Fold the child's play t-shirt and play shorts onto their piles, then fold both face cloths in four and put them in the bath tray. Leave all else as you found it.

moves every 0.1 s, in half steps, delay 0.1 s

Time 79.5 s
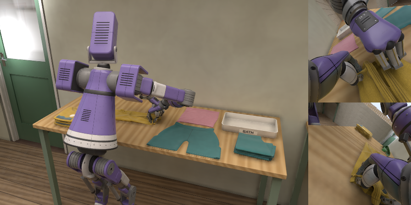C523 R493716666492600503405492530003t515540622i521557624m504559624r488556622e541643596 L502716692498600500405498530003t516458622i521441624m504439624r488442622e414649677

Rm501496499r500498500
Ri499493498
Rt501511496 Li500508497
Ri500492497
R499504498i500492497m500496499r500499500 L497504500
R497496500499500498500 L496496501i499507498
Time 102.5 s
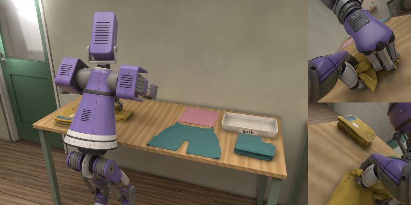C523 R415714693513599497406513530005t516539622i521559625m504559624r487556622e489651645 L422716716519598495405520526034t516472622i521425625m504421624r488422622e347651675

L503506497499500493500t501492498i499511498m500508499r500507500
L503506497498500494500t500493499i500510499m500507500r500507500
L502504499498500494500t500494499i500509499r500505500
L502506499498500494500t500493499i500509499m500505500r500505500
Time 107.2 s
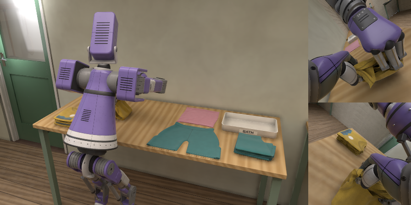C523 R424688690508600498406508532005t516539622i521559625m504559624r487556622e504640644 L433689714513599496406513530006t516460623i521439625m504440624r488444622e348639681

R510476494r500499500 L510472497501500504500
R509476495500500503500 L511474498501500504500
R507476496 L511476498501500504500
R509482498501500502500 L509480498500500503500i499512496
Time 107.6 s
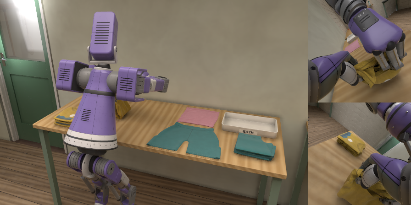C523 R426683689506600498405506532005t516539622i521559625m504559624r487555622e507638643 L435683714508600497405509531006t516461623i521439625m504440624r488444622e350636683

R506486498 L507482499500500503500
R503490497 L504490499
L503496500
hold
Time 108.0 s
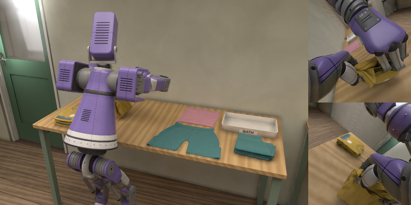C523 R427679688505600499405505532005t516539622i521559625m504559624r487555622e509637642 L437680713506600498405507531006t516461623i521439625m504440624r488444622e351635684

hold
hold
L500498500
R505488493500496500500 L502486496501498502500
R511476488 L505472490501496502500
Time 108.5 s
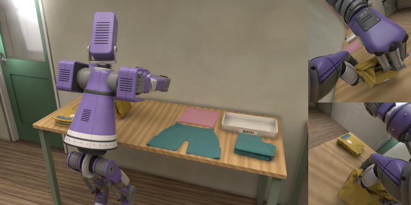C523 R427679688505600499405505532005t516539622i521559625m504559624r487555622e509637642 L437679713506600497405507531006t516461623i521439625m504440624r488444622e351635684

R513466484501494502500 L508464485501494502500
R514462480500492503500 L508460482500492503500
R519462479498490501500 L508458482500490503500
R519464479498490501500 L510462481500488503500
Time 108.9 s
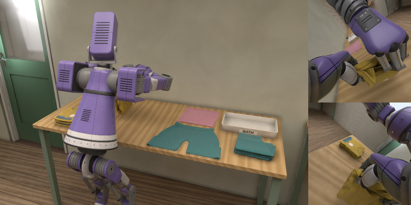C523 R430672685504600499404504528005t516539622i521559625m504559624r487555622e512634641 L438672710505600499404505527006t516461623i521439625m504440624r488444622e350632684

R522468476498488501500 L511466480500486503500
R526472475501486502500 L512472477500486503500
R529476475501486502500 L513478475501484502500e493482501
R529480475498484501500e525488483 L513482475500484503500
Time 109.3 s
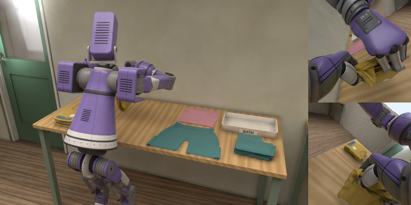C523 R435665680503600500402503519005t516539622i521559625m504559624r487555622e517631638 L441665706503600499402503517006t516461623i521439625m504440624r488444622e349628685

R530482474498482501500 L515482474498482501500
R532484473498480501500 L515484471498482501500
R533488471498480501500 L513488473500482503500
R535490473498480501500m500495499 L515490474501482502500
